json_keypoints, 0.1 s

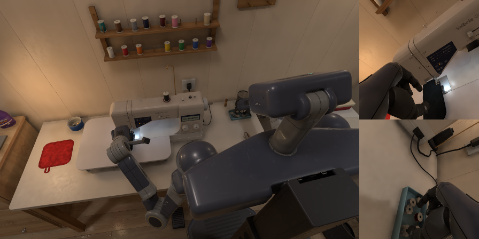R 573 -229 775, 29 -8 -95, 36 93 4, 25, tips 15 19 124, 15 74 125, 7 44 74, -10 40 66, -22 39 59. L 400 454 973, 31 2 -95, -95 -6 -31, 12, tips 15 -28 125, 15 -66 126, 6 -44 74, -10 -40 66, -22 -39 60. Base. Camera -184 306 1749, 63 -11 -77, -22 -97 -4
{"right": {"points": [538.0, -220.2, 889.1, 564.4, -250.2, 773.8, 580.7, -208.3, 775.4], "thumb": [15.0, 19.1, 123.9], "index": [15.1, 74.5, 125.2], "middle": [6.6, 43.8, 73.8], "ring": [-9.6, 40.3, 66.1], "little": [-21.5, 39.2, 59.3]}, "left": {"points": [363.2, 451.8, 1086.9, 385.1, 453.3, 967.8, 415.7, 455.1, 977.9], "thumb": [15.5, -27.7, 124.7], "index": [15.4, -66.2, 125.9], "middle": [6.4, -43.7, 74.1], "ring": [-10.0, -40.0, 66.0], "little": [-21.6, -39.1, 59.9]}, "base": [0.0, 0.0, 0.000]}

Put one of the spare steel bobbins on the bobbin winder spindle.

{"right": {"points": [538.2, -221.1, 889.5, 564.8, -250.6, 774.2, 580.7, -209.6, 775.7], "thumb": [15.0, 20.5, 123.9], "index": [15.0, 72.5, 125.2], "middle": [6.5, 43.8, 73.4], "ring": [-9.6, 40.3, 66.2], "little": [-21.1, 39.1, 59.0]}, "left": {"points": [363.4, 451.8, 1086.8, 385.2, 453.3, 967.7, 416.0, 455.2, 977.8], "thumb": [15.6, -28.3, 124.6], "index": [15.3, -66.0, 125.9], "middle": [6.4, -43.8, 73.6], "ring": [-10.0, -39.7, 65.8], "little": [-21.5, -39.1, 60.0]}, "base": [-0.2, 0.0, 0.000]}
